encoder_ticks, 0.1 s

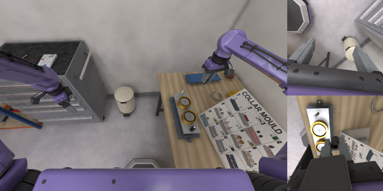R joints 104 60 81 91 -45 -114 56, 537 -335 1073, -1 -1 -100, 23 -97 0, 21. L joints 149 13 -19 112 8 -40 -67, 436 400 981, 0 0 -100, 83 56 0, 92. Torso joints 808. Base. Head 0 55. Camera 123 1 1513, 57 0 -82, 0 -100 0
3235,2728,2965,3087,1535,748,2683,21,3748,2198,1832,3328,2144,1592,1284,92,808,0,0,2048,2048,2673

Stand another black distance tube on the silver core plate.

3176,2637,2965,3055,1473,836,2741,0,3744,2199,1833,3326,2144,1594,1284,92,809,0,0,2048,2048,2673
